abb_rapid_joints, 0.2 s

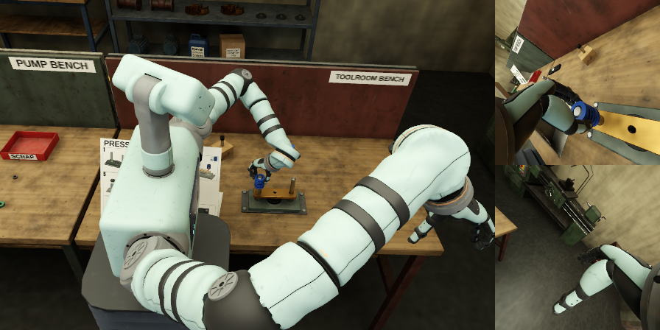R joints 136 70 -99 81 -103 96 -172, 507 -241 616, 0 0 -100, 100 0 0, 81, tips 13 -10 103, 18 89 104, 3 90 105. L joints 58 81 -86 122 -137 120 -25, 261 387 130, -1 0 -100, 77 -64 0, 32, tips 13 -17 104, 18 -60 105, 3 -61 105. Torso joints 350. Base. Camera 176 -603 1083, 3 74 -67, 100 0 4
T_ROB_R: MoveAbsJ [135.7,70.2,-99.0,80.6,-102.9,95.6,-172.1], vmax, fine, tool0;
T_ROB_R: g_MoveTo 80.6;
T_ROB_R: Set_thumb [12.6,-10.3,103.3];
T_ROB_R: Set_index [17.8,89.0,104.3];
T_ROB_R: Set_middle [3.4,89.6,105.3];
T_ROB_L: MoveAbsJ [58.1,81.2,-85.8,122.0,-137.0,119.5,-24.9], vmax, fine, tool0;
T_ROB_L: g_MoveTo 31.5;
T_ROB_L: Set_thumb [12.9,-16.6,104.3];
T_ROB_L: Set_index [17.5,-60.4,105.3];
T_ROB_L: Set_middle [3.4,-61.0,105.0];
Set_torso [350.4];
Set_base [0.0,0.0,0.0];

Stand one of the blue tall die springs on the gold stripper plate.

T_ROB_L: MoveAbsJ [56.7,80.0,-86.0,120.7,-137.7,118.0,-24.0], vmax, fine, tool0;
T_ROB_L: g_MoveTo 16.5;
T_ROB_L: Set_thumb [13.9,-33.2,100.3];
T_ROB_L: Set_index [17.0,-48.9,102.5];
T_ROB_L: Set_middle [3.7,-54.7,103.3];
